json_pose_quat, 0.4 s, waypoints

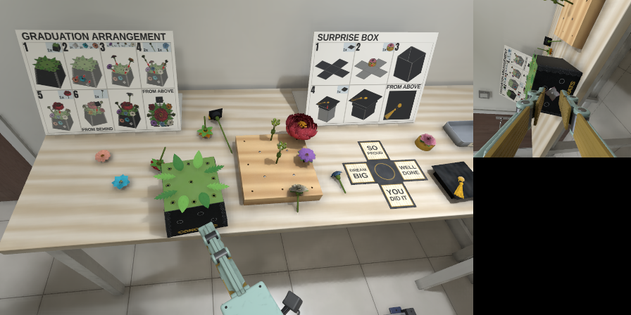R 845 -479 87, 39 86 -32, -4 -33 -94, 33. Base. Camera 693 -628 671, 50 34 -80, 63 -78 6
{"arm": {"position": [0.845, -0.479, 0.087], "rotation": [0.563, -0.802, 0.131, -0.151], "gripper": 0.033}, "base": [0.000, 0.000, 0.000]}

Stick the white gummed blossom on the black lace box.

{"arm": {"position": [0.858, -0.486, 0.056], "rotation": [0.624, -0.742, 0.129, -0.208], "gripper": 0.021}}
